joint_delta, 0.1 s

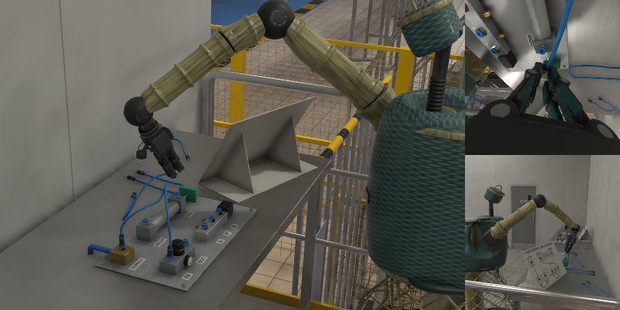R joints 132 5 18 81 -25 -82 -15, 773 -169 149, -40 -25 -88, 61 -79 -6, 12. Torso joints 638. Base. Camera 526 1764 1036, 3 -92 -40, -100 -5 3

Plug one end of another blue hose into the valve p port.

R543528511572524591558488 B500500500
